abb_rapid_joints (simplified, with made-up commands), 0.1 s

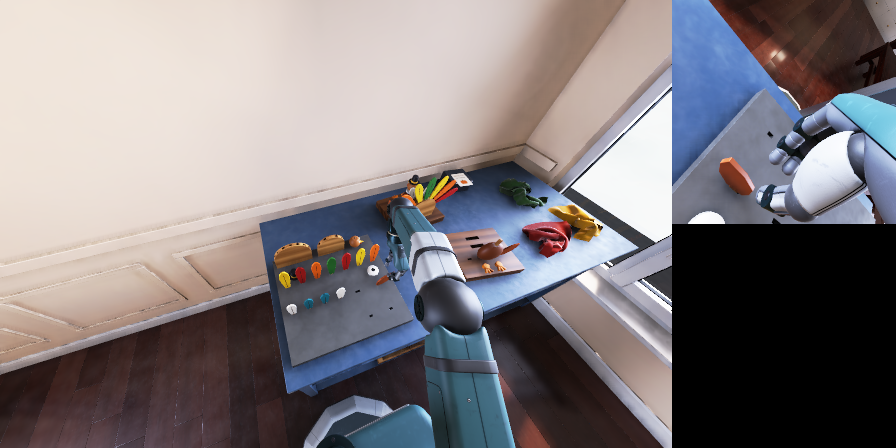R joints -68 68 47 93 157, 281 546 141, -18 19 -97, -6 -98 -19, 22, tips 15 28 125, 21 65 126, 4 66 125. Torso joints 667. Base. Head 70 50. Camera -33 246 855, 22 60 -77, 94 -34 0
MoveAbsJ [-68.1,67.9,47.3,92.8,156.9], v10, fine, tool0;
g_MoveTo 22.4;
Set_thumb [15.1,28.2,124.5];
Set_index [21.3,65.3,125.6];
Set_middle [3.8,65.8,125.1];
Set_torso [667.3];
Set_base [0.0,0.0,0.0];
Set_head [70.0,50.1];

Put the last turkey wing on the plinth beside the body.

MoveAbsJ [-67.9,72.2,46.4,89.3,157.0], v300, fine, tool0;
g_MoveTo 22.8;
Set_thumb [15.1,27.5,124.6];
Set_middle [3.8,66.6,125.1];
